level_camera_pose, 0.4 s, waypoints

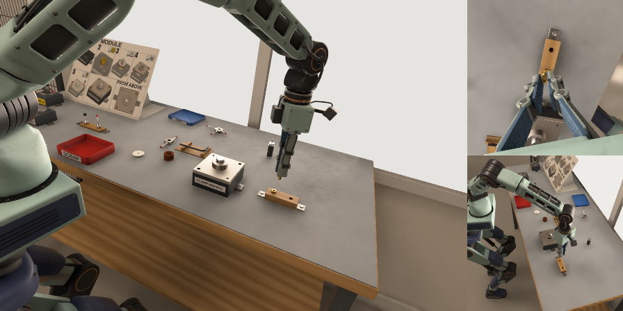R 167 366 606, 1 100 0, 6 0 -100, 11. Base. Camera 468, 5 49 87, 99 -11 0
R542592401501600500506500400011 B500500500

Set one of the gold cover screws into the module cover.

R522589414500600500529500404001
